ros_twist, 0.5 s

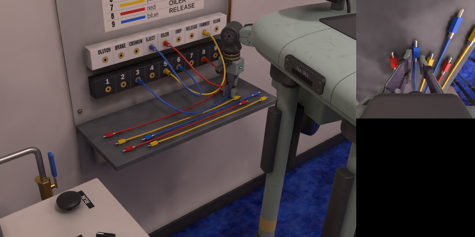R 735 -60 819, 1 -3 -100, -89 -46 0, 14. Base. Camera -605 657 1637, 80 -30 -53, -35 -94 -1

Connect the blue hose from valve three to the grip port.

twist: {linear: {x: 0.001, y: -0.002, z: 0.017}, angular: {x: 0.00, y: 0.00, z: 0.00}}
gripper: {position: 0.000}
cmd_vel: {linear: {x: 0.000, y: 0.000}, angular: {z: 0.000}}
